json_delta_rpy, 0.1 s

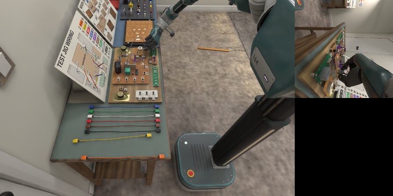R 438 -494 846, 79 17 -60, -9 98 16, 2, tips 18 35 124, 18 60 125, 7 45 63, -10 43 56, -22 42 51. Base. Camera 455 369 1550, -3 -57 -82, -100 3 1

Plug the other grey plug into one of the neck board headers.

{"arm": {"position": {"x": 2.2, "y": -0.7, "z": -3.3}, "rotation": {"roll": 0.0, "pitch": -0.4, "yaw": -0.1}, "grip": 0.00}}
